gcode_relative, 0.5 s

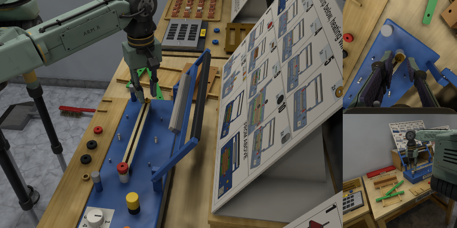R 601 -102 121, 0 0 -100, 84 55 0, 27. Base. Camera 793 -821 660, -13 76 -64, 99 14 -4

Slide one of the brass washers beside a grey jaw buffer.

G91 G1 X-0.7 Y-0.5 Z-1.9 A0.1 B0.0 C19.8 S26.7
